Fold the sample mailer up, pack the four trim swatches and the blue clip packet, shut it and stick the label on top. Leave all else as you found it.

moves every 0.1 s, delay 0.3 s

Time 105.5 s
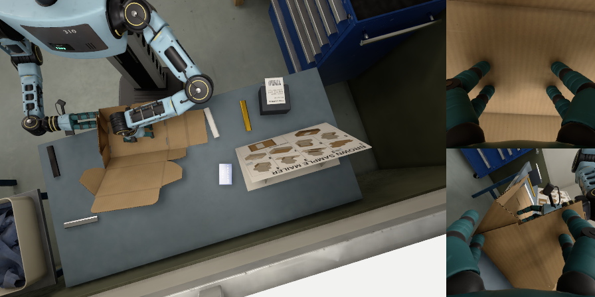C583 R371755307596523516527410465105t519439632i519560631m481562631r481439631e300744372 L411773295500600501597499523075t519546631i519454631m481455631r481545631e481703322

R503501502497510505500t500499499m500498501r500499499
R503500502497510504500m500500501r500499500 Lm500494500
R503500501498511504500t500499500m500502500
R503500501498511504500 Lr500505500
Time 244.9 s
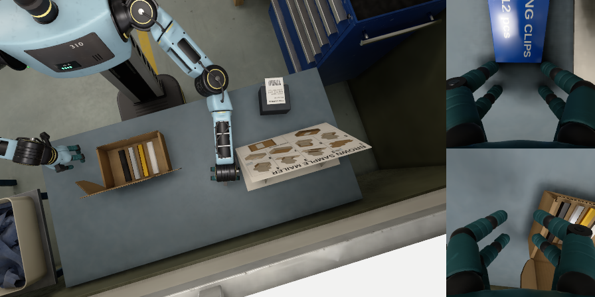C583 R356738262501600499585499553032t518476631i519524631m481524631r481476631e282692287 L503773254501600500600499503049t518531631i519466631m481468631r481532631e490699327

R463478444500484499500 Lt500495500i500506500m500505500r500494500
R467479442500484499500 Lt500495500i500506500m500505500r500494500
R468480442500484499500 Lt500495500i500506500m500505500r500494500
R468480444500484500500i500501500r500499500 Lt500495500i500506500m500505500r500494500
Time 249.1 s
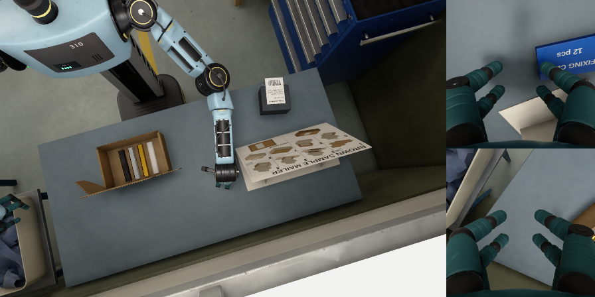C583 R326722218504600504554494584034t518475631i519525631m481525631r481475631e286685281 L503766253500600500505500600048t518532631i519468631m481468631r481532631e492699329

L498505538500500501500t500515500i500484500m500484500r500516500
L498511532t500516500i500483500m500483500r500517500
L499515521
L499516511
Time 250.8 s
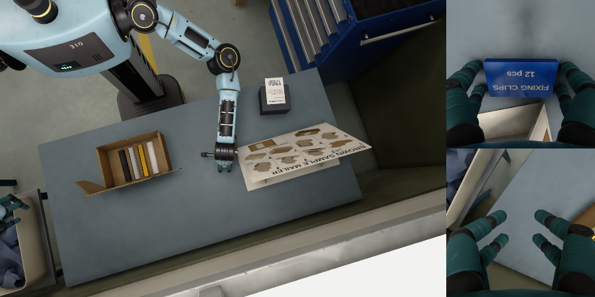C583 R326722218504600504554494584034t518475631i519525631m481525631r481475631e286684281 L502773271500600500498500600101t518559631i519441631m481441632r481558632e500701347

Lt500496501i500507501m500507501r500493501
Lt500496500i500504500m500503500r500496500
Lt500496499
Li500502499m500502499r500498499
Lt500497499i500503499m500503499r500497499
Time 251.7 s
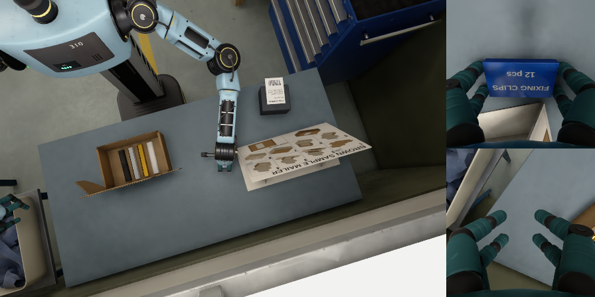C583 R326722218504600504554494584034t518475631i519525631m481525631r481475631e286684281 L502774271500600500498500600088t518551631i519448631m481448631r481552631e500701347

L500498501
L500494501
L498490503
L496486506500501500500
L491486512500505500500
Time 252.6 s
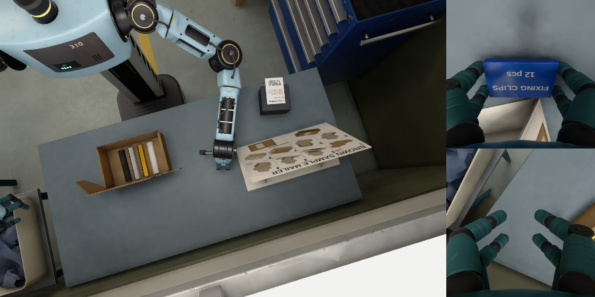C583 R326722218504600504554494584034t518475631i519525631m481525631r481475631e286684281 L500769274500600500503500600086t518551631i519449631m481449631r481551631e502699350

L483498524501518500500
L488499517501512501500
L493500510501507501500
hold
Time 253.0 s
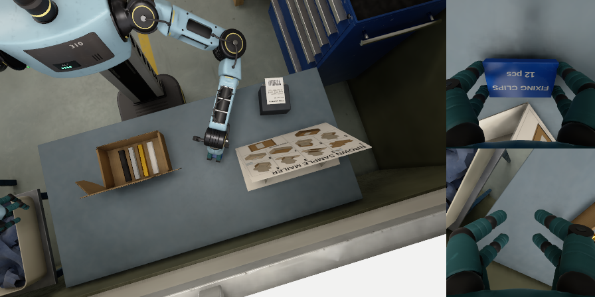C583 R326722219504600504554494584034t518475631i519525631m481525631r481475631e286684281 L493767283501600500526500597086t518551631i519449631m481449631r481551631e505696358

hold
hold
hold
L492492502500504500500
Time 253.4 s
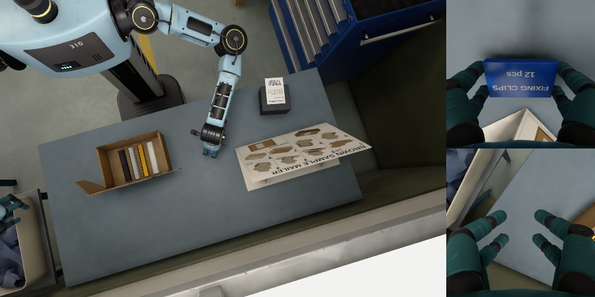C583 R326722218504600504554494584034t518475631i519525631m481525631r481475631e286684280 L491767285500600500532500595086t518551631i519449631m481449631r481551631e505696359

L483484504500508500500
L471474506500514500500
L462467507500518500500
L455463507500520500500
L451462506500521500500
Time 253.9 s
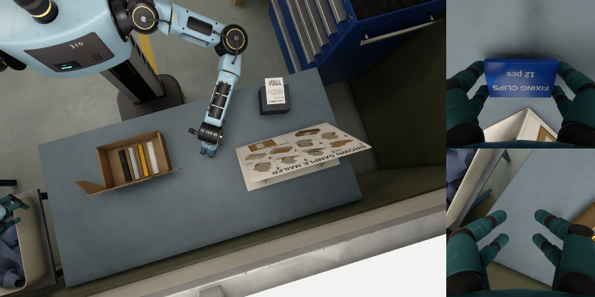C583 R326722218504600504554494584034t518475631i519525631m481525631r481475631e286684281 L487763286500600500539500592086t518551631i519449631m481449631r481551631e506695360

L448466502500521500500
L446472497501521500500
L443481491501520500500e485512461
L442489487501519500500
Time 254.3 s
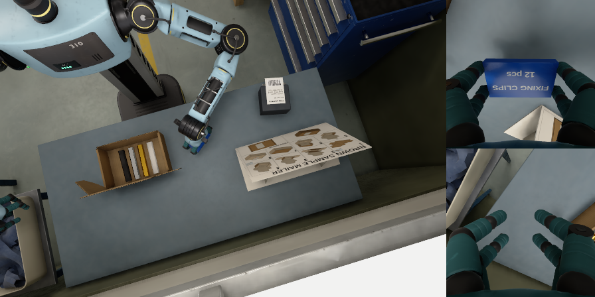C583 R326722218504600504554494584034t518475631i519525631m481525631r481475631e286684280 L471751288501600500559500581085t518551631i519449631m481449631r481551631e506694357

L442495485500517500500
L442498484500516501500
L442499483500516501500
L442499482500516501500
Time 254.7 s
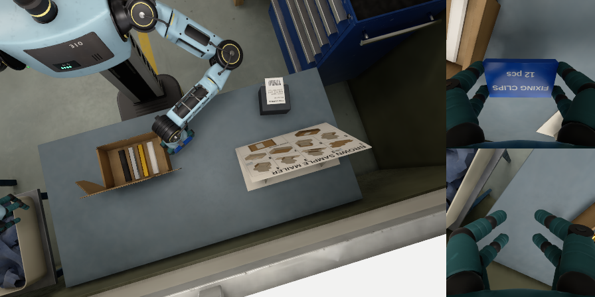C583 R326722218504600504554494584034t518475631i519525631m481525631r481475631e286684281 L453747284501600500576499565085t518551631i519449631m481449631r481551631e500699343

L443499482499515500500
L443500482499515500500
L444502482499515500500
L445506482499515501500
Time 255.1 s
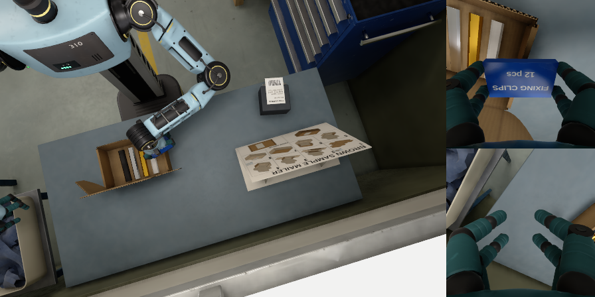C583 R326722218504600504554494584034t518475631i519525631m481525631r481475631e286684281 L433747277501600501586499551085t518551631i519449631m481449631r481551631e489703329

L452518482499513501500
L461531484499511501500
L476544487
L489551491499504501500
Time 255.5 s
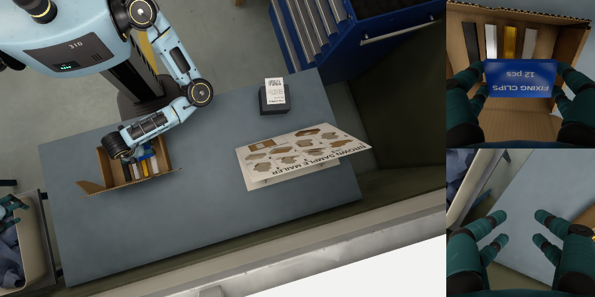C583 R325722218504600504554494584034t518475631i519525631m481525631r481475631e286684281 L415749271501600501593499536085t518551631i519449631m481449631r481551631e475704317

L499548496
L503538498t500497501i500505501m500504501r500496501
L503524500t500499500i500502500m500501500r500499500
Lt500501500i500499500m500499500r500501500
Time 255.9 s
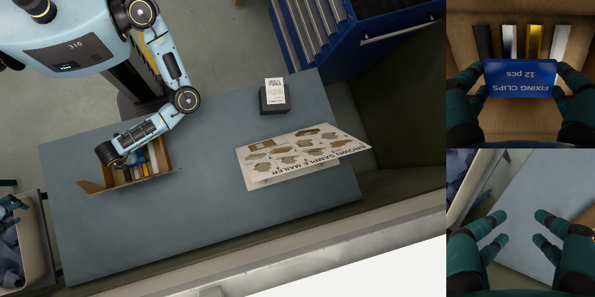C583 R325722218504600504554494584034t518475631i519525631m481525631r481475631e286684281 L409764267501600501596499529085t518551631i519449631m481449631r481551631e467708316

Lt500503500i500497500m500497500r500503500
Lt500505500i500495500m500495500r500505500
Lt500507500i500493500m500493500r500507500
Lt500505500i500495500m500496500r500504500
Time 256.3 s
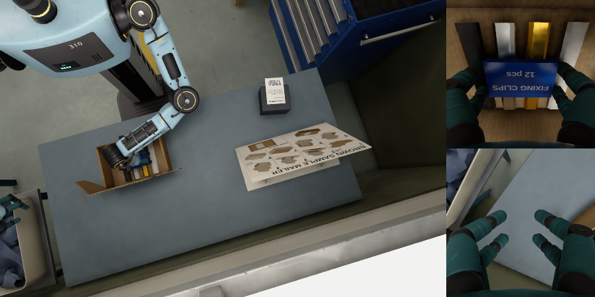C583 R325722218504600504554494584034t518475631i519525631m481525631r481475631e286684281 L409770266501600500596499529088t518552631i519448631m481448631r481552631e467710317

Lt500502500i500498500
hold
hold
hold
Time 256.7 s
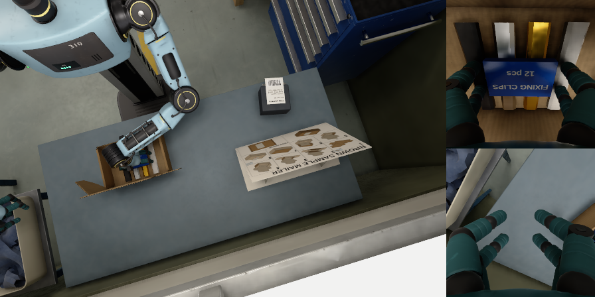C583 R325722218504600504554494584034t518475631i519525631m481525631r481475631e286684281 L409770266501600500596499529100t518558631i519442631m481442631r481558631e467710317

hold
hold
L502500501
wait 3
L499487501
L499473500t500499500i500501500m500501500
L500455501500501500500t500495501i500507501m500507501r500494501e506484490
L502444503500503500500t500495500i500505500m500505500r500496500
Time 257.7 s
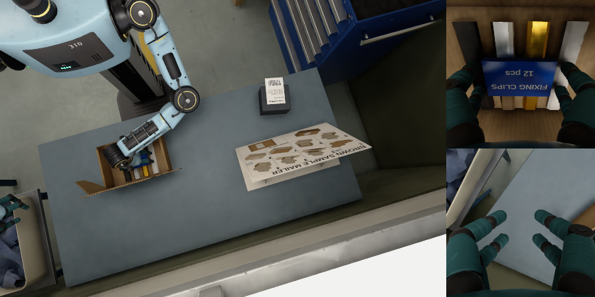C583 R325722218504600504554494584034t518475631i519525631m481525631r481475631e286684281 L410769266501600500596499529100t518558631i519442631m481442631r481558631e467710317

L507441507500509499500t500497500i500501500m500501500r500499500
L510446511500515499500t500497501i500505501m500505501r500495501
L511458513501516499500t500496500i500504500m500504500r500497500
L509470512501514500500t500490500i500511500m500511500r500490500
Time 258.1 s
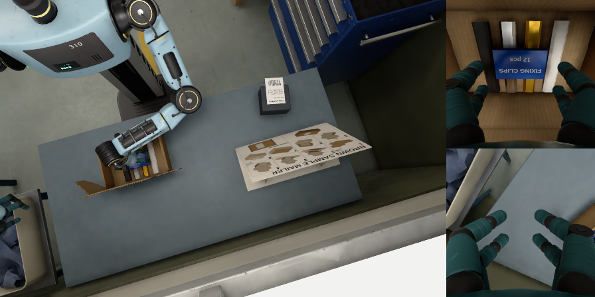C583 R325722218504600504554494584034t518475631i519525631m481525631r481475631e286685281 L410753267501600499597500526090t518553631i519447631m481447631r481554632e470705314

L506483508501509500500t500491499r500491499
Lt500500499i500502500m500501500r500499500
Lt500496500i500507500m500507500r500493500
Lt500499500i500501500m500501500r500499500
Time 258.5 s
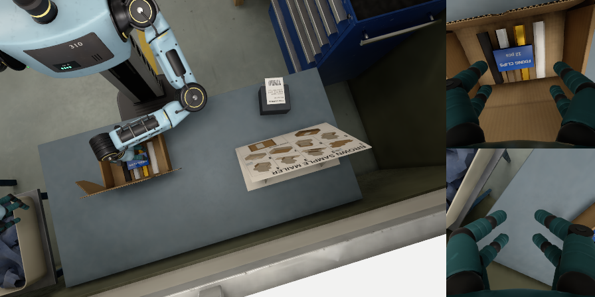C583 R325722218504600504554494584034t518475631i519525631m481525631r481475631e286685281 L413742270501600499599499510075t518545631i519454632m481454632r481547632e474700314

Lt500494500i500506500m500507500r500493500
Lt500499500i500500499m500500499r500499499
Lt500497500i500505500m500504500r500496500 B497503500
Lt500501500i500498500m500498500r500501500 B489511500
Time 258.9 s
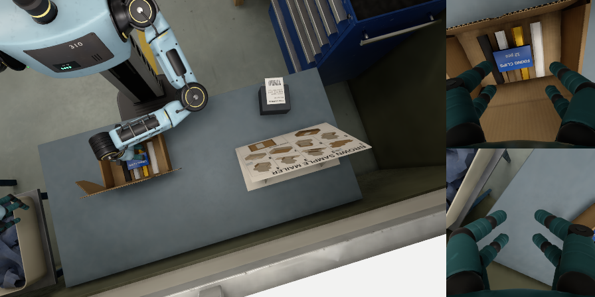C583 R325722218504600504554494584034t518475631i519525631m481525631r481475631e286685281 L413741270501600500600499509069t518543631i519458632m481458632r481543632e474700314

Li500498500m500498500r500501500 B478523499
B468533499
B463538499
B463538499
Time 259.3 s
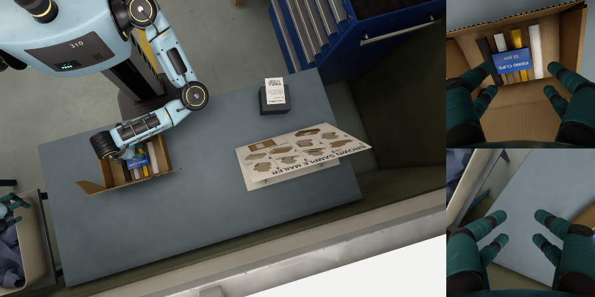C583 R327723222505600505554493584034t518475631i519525631m481525631r481475631e289685286 L415742275501600500600499509067t518542631i519459632m481459632r481542632e478700320

B469532499
B479522500
B491510500
hold
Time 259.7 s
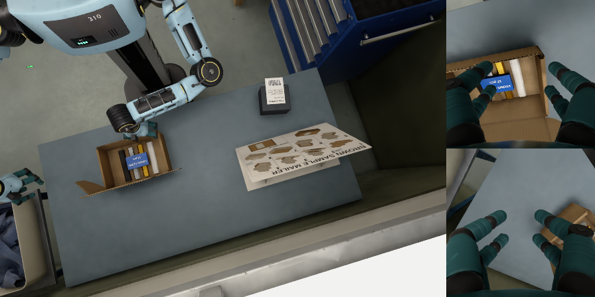C583 R339721244504600504555495584034t518475631i519525631m481525631r481475631e299685305 L427741295501600499600499508069t518543631i519457631m481457631r481543631e487700338

hold
hold
hold
hold
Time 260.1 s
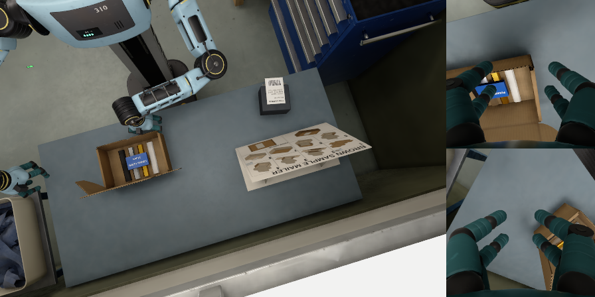C583 R340723245504600504555494583034t518475631i519525631m481525631r481475631e301685307 L428742296501600500600499508069t518543631i519457631m481457631r481543631e489700340

hold
hold
hold
hold
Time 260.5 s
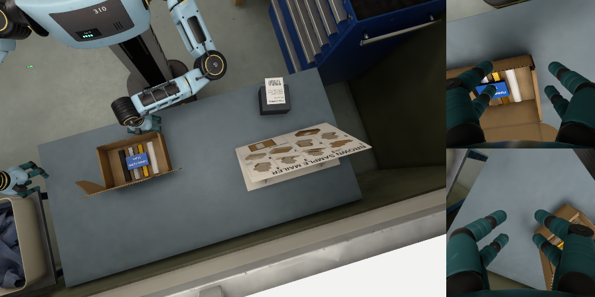C583 R340722246504600504555494584034t518475631i519525631m481525631r481475631e301685308 L428741297501600500600499508069t518543631i519457631m481457631r481543631e489700340

L501499502
hold
hold
R505497500i500499500m500499500r500502499 L505495499500504500500t500499500i500501500m500501500e505491499
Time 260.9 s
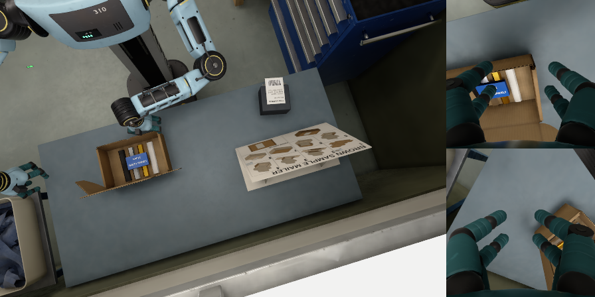C583 R340722245504600504555494583034t518475631i519525631m481525631r481475631e301685308 L427741297501600500600499508069t518543631i519457631m481457631r481543631e489700340

R511495499 L511489497499508501500t500496500i500506500m500506500r500494500e511483498
R519492498499500499500t500504500i500494499m500494499r500507499 L519482493499514502500t500497500i500504500m500504500r500496500e517479500
R525490498t500502500i500498500m500499500r500501500 L525477491499518503500t500497500i500505500m500504500r500495500
R528489497498500498500t500503499i500495499m500495499r500504499e514497489 L529474489499521503500t500497500m500503500r500497500
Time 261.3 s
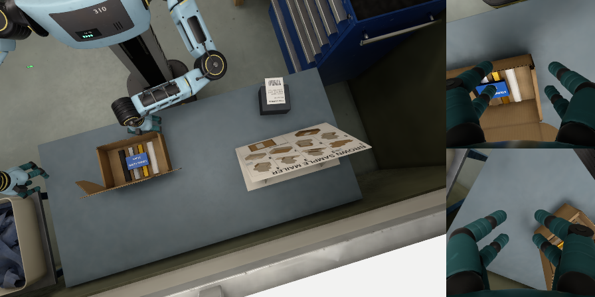C583 R341722245504600504555494583034t518475631i519525631m481524631r481476631e301684307 L429740296501600500600499505067t518542631i519458631m481458631r481542631e490698340

R529488497t500499500i500501500m500501500r500499500e514493488 L529473489499522502500t500497500i500505500m500505500r500496500
R529488496499500498500t500500501i500500501e515493489 L528473488499522502500t500496500r500496500
R529488496499500498500t500499501i500500501m500500501e517494488 L527473488499522502500i500505500m500504500r500496500
R529489496499500498500t500503499i500495499m500495499r500505499e517493489 L527473488499522502500t500495499i500507499m500507499r500493499
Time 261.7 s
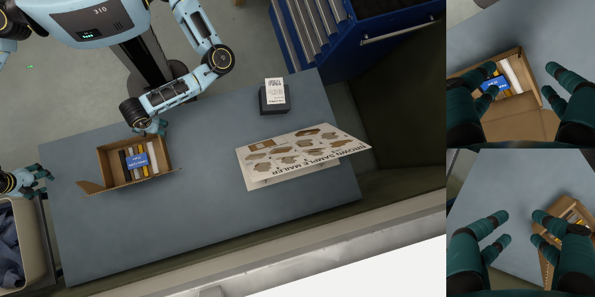C583 R349718244506600503555494584027t518478630i519521630m481521630r481479630e306684304 L437732293497600499598502483058t518538631i519463631m481463631r481537631e497692342

R529490496498500498500t500502500i500499500m500499501r500501501e516491489 L526474488499522502500t500495500i500505500m500505500r500495500
R528489497t500504499i500495499m500496499r500503500 L525475486499522502500t500495500i500504500m500504500r500495500
R529490497499500498500t500499500i500501500m500501500r500498501 L522477484499522503500t500498500i500503500m500503500r500497500
R530492497499500498500t500501500m500501500r500499500 L519480481499522503500t500496500i500508499m500507499r500493499
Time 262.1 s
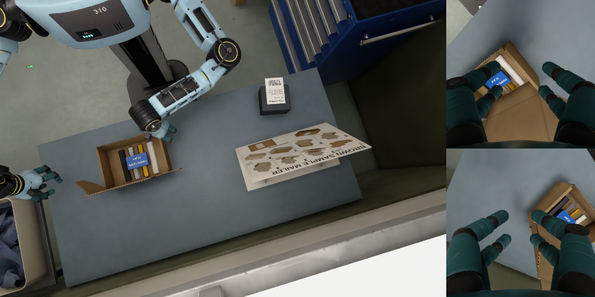C583 R359715242508600502555494584025t518479631i519519631m481519631r481481630e311681300 L446723289495600499591504458047t518533631i519469631m481469631r481531631e501687343

R531496497 L517483478498521502500t500495500i500504500m500505500r500496500
R532500498 L515487474498521502500m500503500
R530504499 L512490472498522502500i500503500m500504500r500496500
R526506500 L510493470498522502500t500496499i500507498m500507498r500493498
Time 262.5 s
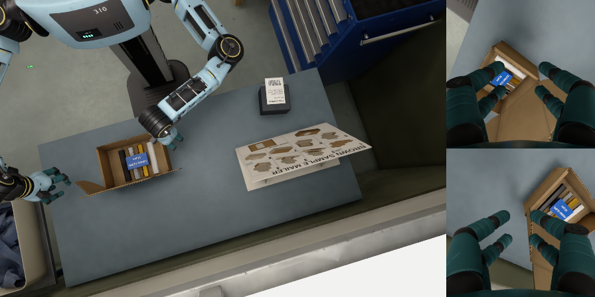C583 R369712240510600501555494584024t518480631i519520631m481520631r481480631e317680297 L453717282491600500577507437037t518528631i519475631m481474631r481526631e501683342

R519505500 L509495469498522502500t500499500i500502500m500502500r500498500
R512502501 L508495468498522502500t500496499i500506499m500506499r500494499
L507495467498522502500t500497501i500501501m500501501r500499501
L504495466498522502500t500500501i500500501m500500501r500500501
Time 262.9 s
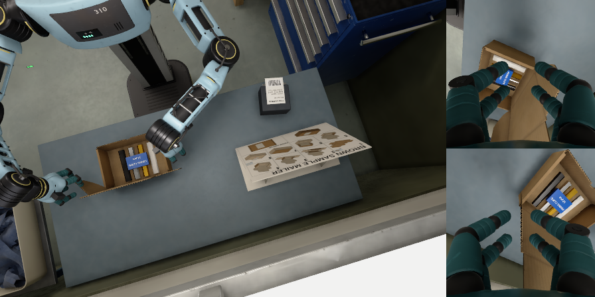C583 R378714240510600501555494584024t518480631i519520631m481520631r481480631e323680294 L457714272488599501559508419029t518524630i519479630m481479630r481521630e496679338

L501497465498520502500t500497500i500504499m500504499r500495499
L495502470498515501500t500499500i500499500m500499500r500501500
L490507478t500496499i500505499m500505499r500495499
L490508488t500499500i500498501m500498501r500502501
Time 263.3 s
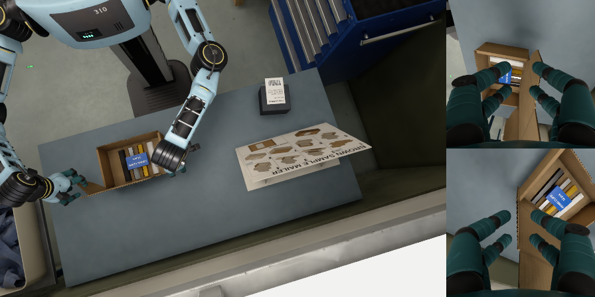C583 R379714240510600500555494584024t518480631i519520631m481520631r481480631e324680294 L459712260485599504536509407026t518522631i519480631m481480631r481520631e485674331

L494505496498501499500
hold
hold
hold
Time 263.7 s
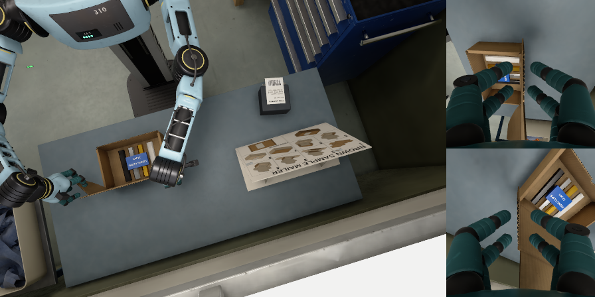C583 R379714240510599500555494584024t518480631i519520631m481520631r481480631e324680294 L456714254485599504529508405022t518520631i519481631m481481631r481519631e475671327

hold
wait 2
L499499503
hold
hold
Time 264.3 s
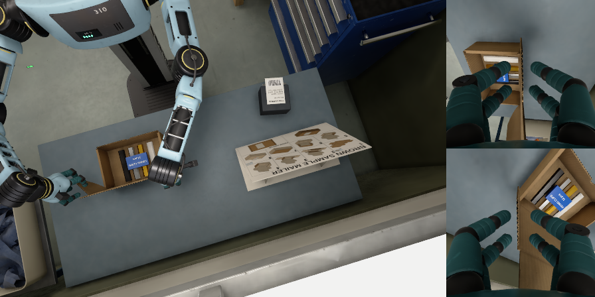C583 R379714240510599501555494584024t518480631i519520631m481520631r481480631e324680294 L456715254485599503529507405024t518520631i519480631m481480631r481520631e476671327

hold
R500508502 L500508502i500501500m500501500r500499500
R500516502t500503499i500495499m500495499r500505499 L499517502t500497499i500506498m500506498r500494498
R499523501t500502500i500498500m500498500r500502500 L499524501t500498500i500502500m500502500r500498500
R499525500t500502499i500496499m500496499r500504499 L498526501t500497500i500505499m500505499r500495499
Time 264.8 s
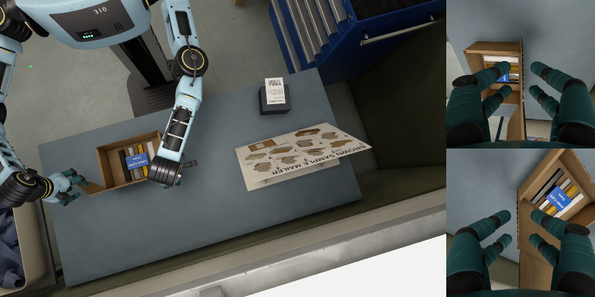C583 R379715240510599500555494584024t518480631i519520631m481520631r481480631e324680294 L456715254485599503529507405024t518520631i519480631m481480631r481520631e476672327

R499521500t500498501i500501501m500501501r500499501 L499522501t500501501i500499501m500499501r500501501
R500515501t500502499i500496499m500496499r500504499 L499516502t500500501
R501507502t500505499i500492498m500491498r500508498
R501503502t500501500i500498500m500498500r500502500
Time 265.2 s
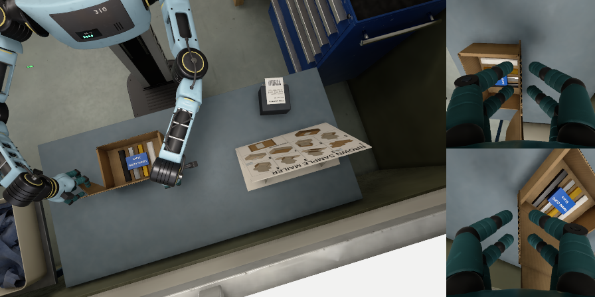C583 R379723240510599501555494584019t518482630i519517630m481517630r481483630e323684295 L455723254485599503529508405017t518518631i519484630m481484630r481516631e475676327

Rt500498501i500503501m500503501r500497501
Rt500502502i500499502m500499502r500501502 Lt500494500i500505500m500505500r500495500
Rt500503501
Rt500504500 Lt500494500i500505500m500505500r500494500
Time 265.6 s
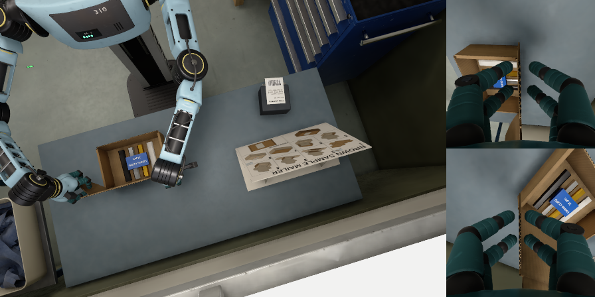C583 R379725240510599501555494584015t518484630i519514630m481514630r481486630e323684295 L455725254485599503529507405019t518518632i519482631m481482631r481518631e475677327

Rt500506500i500495500m500495500r500505500 Lt500494500i500505500m500505500r500494500
Ri500495500m500494500r500505500 Lt500494500i500505500m500505500r500494500
Rt500505500i500495500m500494500r500505500 Lt500494500i500505500m500505500r500494500
Rt500506500i500495500m500494500r500505500 Lt500495500i500505500m500505500r500494500
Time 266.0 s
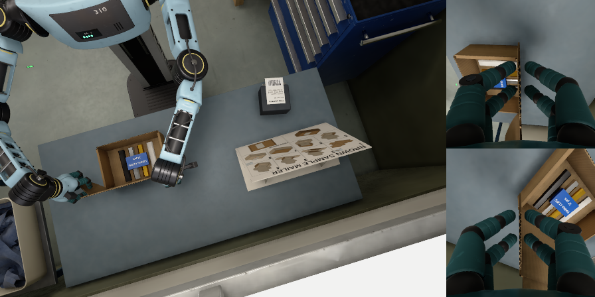C583 R379725240510599501555494584009t518487631i519512631m481511631r481488631e323684295 L455725254485599503529507405007t518511632i519487631m481487631r481512631e475677327

Rt500502499i500498499m500498499r500502499 Lt500498500i500501500m500505500
Rt500504498i500494497m500493496r500507497 Lt500496498i500505498m500504498r500495498
Rt500506497i500490495m500489494r500510495 Lt500493496i500510495m500509495r500491495
Rt500506497 Lt500492496i500512494m500510494r500490494
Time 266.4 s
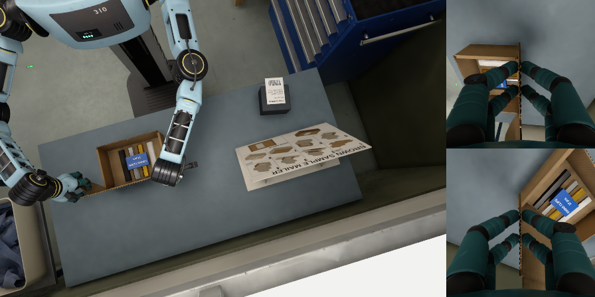C583 R379725240510599500554494584000t518492632i519508632m481508632r481491632e323684295 L455725254485599503529507405000t518507632i519490632m481491632r481507632e475677327

Li500511495m500510495
hold
hold
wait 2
R500498502 L501499503
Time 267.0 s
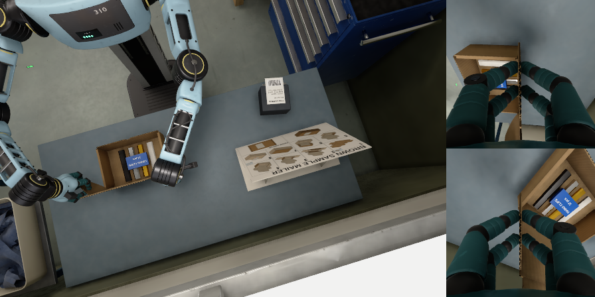C583 R379725240510599501554494584000t518493631i519507631m481507631r481492631e323685295 L455725254485599503529507405000t518506631i519491631m481492631r481507631e475677327

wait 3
R501498502500502500500 L501499504500496500500
R501498503500504500500 L501498506501492500500
R502498503501506500500 L500498508501487500500
R501499504501508499500 L499498509502484500500
R502499504502509499500 L498498510502481500500
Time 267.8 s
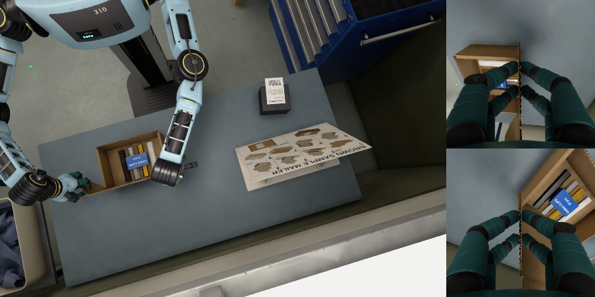C583 R379725240510599501555494583000t518493631i519507631m481507631r481492631e323684295 L455725254485599503531507405000t518506631i519491631m481492631r481507631e477677328

R502499505502510499500 L497499510502479499500e510502504
R502499505502511499500 L496499510502478499500
R503499504502511499500 L496498509502478500500
R503499504502512499500 L495498509502478500500r500493497
